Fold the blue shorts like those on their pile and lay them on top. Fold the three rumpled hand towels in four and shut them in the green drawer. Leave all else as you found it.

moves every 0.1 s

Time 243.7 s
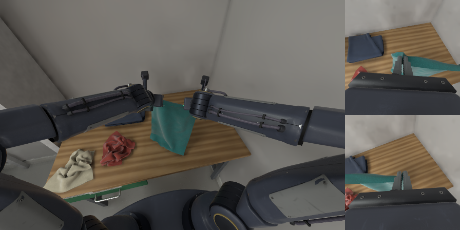C548 R533606363511568573599500485004e578536267 L484606371511568573599500485004e437535267 E488548

R504514526499500500500 L503514525499500501500e514506525
R504515526498500500500 L503514525499501501500e514508526
R504515526498500500500 L504515525499501500500
R503515525 L503516525499500500500
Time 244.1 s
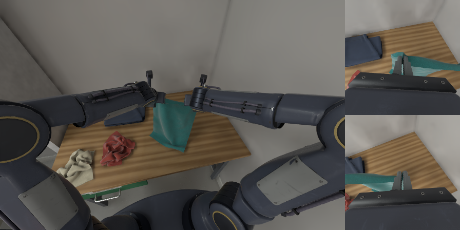C548 R535613374511570571599499485004e571535276 L486612382511569571599500485004e442538278 E488548

R503516524499500500500 L502516524498500500500
R503517524498500501500 L502516523498500500500
R503517523498500501500 L503517523498500500500
R504517523498500500500 L504518523498500501500
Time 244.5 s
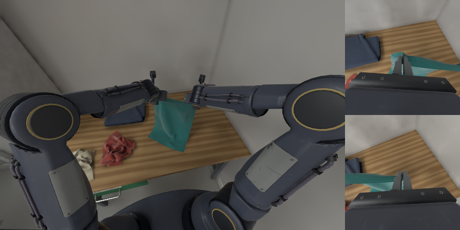C548 R536620384510572569599500485004e565536285 L488620392510572569599500485004e445544289 E488548

R504518523497500500500 L503518522498500501500
R504520523497500500500 L502519521498501500500
R503520521498500500500 L502520520498501500500
R503521519498500500500 L502520520497500500500
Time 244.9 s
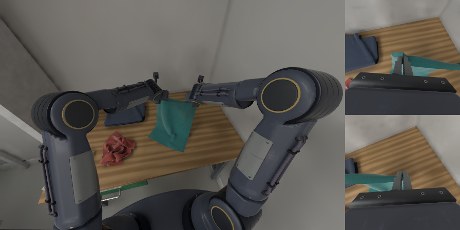C548 R538629394510575566599500485004e560539296 L489629401510575566599500485004e448552299 E488548

R503522519497500501500 L502521519497500501500
R503523518497500501500 L502523518497500501500
R502525516497500500500 L501524516497500501500
R502526514496500500500 L501525514497500501500
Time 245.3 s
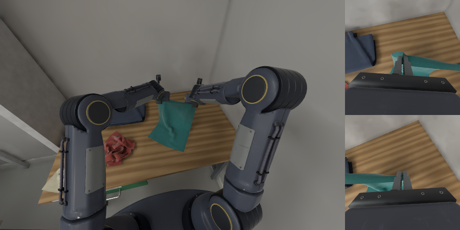C548 R539640401509578562599500485004e557544306 L490639409509578562599500485004e450561308 E488548

R502525512496501500500 L501525513496500501500
R502520508497500500500 L500521509497500500500
R500515505498500500500 L499516506498500500500
R500507502 L500508502
